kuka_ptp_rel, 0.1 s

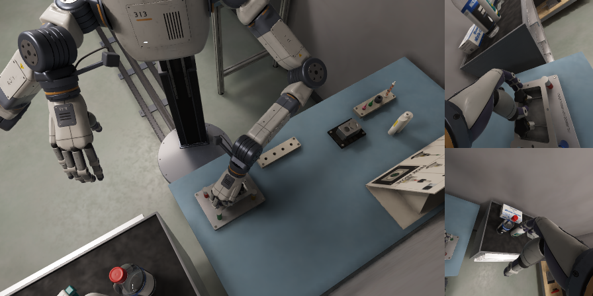R joints 85 32 -45 107 60 -115 53, 544 -154 551, 0 0 -100, 100 0 0, 96, tips 15 -12 123, 21 106 124, 4 106 125, -13 107 122, -28 104 102. L joints 40 39 -63 98 51 -50 3, 525 106 107, -1 1 -100, -67 75 1, 45, tips 15 -16 124, 24 -77 125, 6 -77 125, -10 -40 66, -22 -39 59. Torso joints 860. Base. Camera 907 81 1156, -47 4 -88, 15 99 -4

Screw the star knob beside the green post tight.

L: PTP_REL {A1 -2.55, A2 -2.08, A3 2.12, A4 1.54, A5 -8.82, A6 -5.24, A7 11.44}
L: GRIP(45.6)
